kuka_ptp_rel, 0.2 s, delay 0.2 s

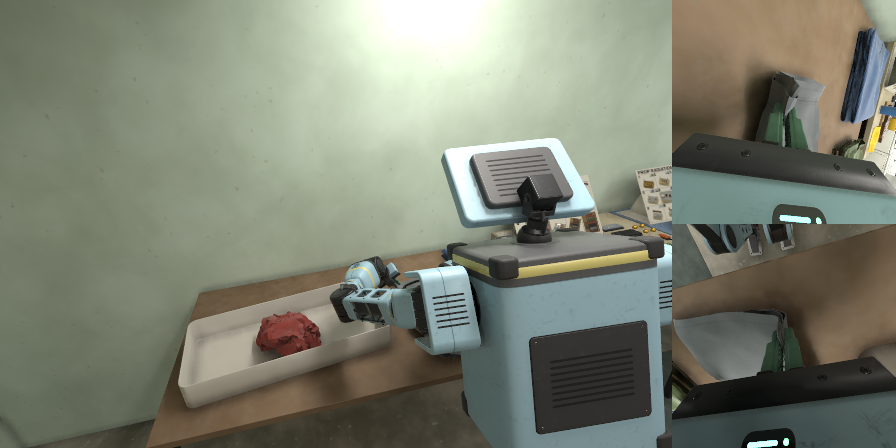R joints 97 -18 -104 92 78 -87 107, 266 145 65, 5 -11 -99, -8 99 -11, 4. L joints 77 37 -67 72 90 -47 -155, 637 180 62, 36 -57 -74, -5 -80 60, 5. Torso joints 463. Base. Camera -557 499 906, 92 -6 -40, -10 -99 -9

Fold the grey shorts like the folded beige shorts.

R: PTP_REL {A1 -2.79, A2 -0.66, A3 0.40, A4 -2.29, A5 -2.53, A6 -0.87, A7 -1.38}
R: GRIP(0.0)
L: PTP_REL {A1 0.36, A2 -0.34, A3 -0.95, A4 -1.05, A5 -1.17, A6 -0.87, A7 0.10}
L: GRIP(3.5)
